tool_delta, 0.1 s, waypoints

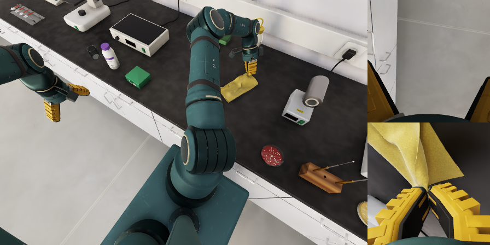R 345 623 600, 27 86 -44, 2 46 89, 0. L -386 470 296, 0 100 0, -55 0 -83, 87. Camera 673, 0 90 44, 100 0 0

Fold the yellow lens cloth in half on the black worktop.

R506528512504501500500 L500500500500500500501
